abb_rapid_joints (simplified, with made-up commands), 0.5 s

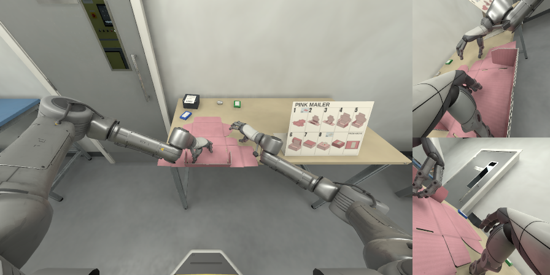R joints 30 42 -49 79 -5 6 49, 749 -184 48, 56 35 -75, 52 55 65, 79, tips 11 3 134, 25 99 135, 7 98 135, -12 99 131. L joints 78 43 -109 108 26 -33 76, 597 16 34, 0 0 -100, -69 72 0, 104, tips 9 10 133, 24 -108 136, 6 -112 136, -11 -113 132. Torso joints 817. Base. Head 0 45. Camera 138 -1 638, 70 0 -71, 0 -100 0
T_ROB_R: MoveAbsJ [30.3,42.4,-48.7,79.5,-5.2,5.9,49.2], v10, fine, tool0;
T_ROB_R: g_MoveTo 79.4;
T_ROB_R: Set_thumb [10.8,3.0,134.1];
T_ROB_R: Set_index [24.7,98.9,135.5];
T_ROB_R: Set_middle [6.7,98.3,135.2];
T_ROB_R: Set_ring [-11.6,99.2,131.2];
T_ROB_L: MoveAbsJ [78.1,43.0,-108.8,108.3,25.7,-33.1,76.2], v10, fine, tool0;
T_ROB_L: g_MoveTo 103.7;
T_ROB_L: Set_thumb [8.7,10.3,132.9];
T_ROB_L: Set_index [24.2,-108.0,136.2];
T_ROB_L: Set_middle [6.2,-112.3,135.6];
T_ROB_L: Set_ring [-11.4,-113.2,131.7];
Set_torso [816.8];
Set_base [0.0,0.0,0.0];
Set_head [0.0,44.9];

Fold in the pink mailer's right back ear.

T_ROB_R: MoveAbsJ [30.3,42.5,-48.7,79.6,-5.2,5.9,49.2], v10, fine, tool0;
T_ROB_R: g_MoveTo 79.9;
T_ROB_R: Set_thumb [11.2,2.9,134.1];
T_ROB_R: Set_index [24.8,99.2,135.5];
T_ROB_R: Set_middle [6.7,97.6,135.2];
T_ROB_R: Set_ring [-11.6,99.0,131.2];
T_ROB_L: MoveAbsJ [75.1,42.1,-107.7,107.1,22.3,-34.7,76.8], v30, fine, tool0;
T_ROB_L: Set_thumb [8.9,10.0,133.3];
T_ROB_L: Set_index [24.4,-112.5,134.5];
T_ROB_L: Set_middle [6.7,-111.9,135.6];
T_ROB_L: Set_ring [-11.4,-113.3,131.7];
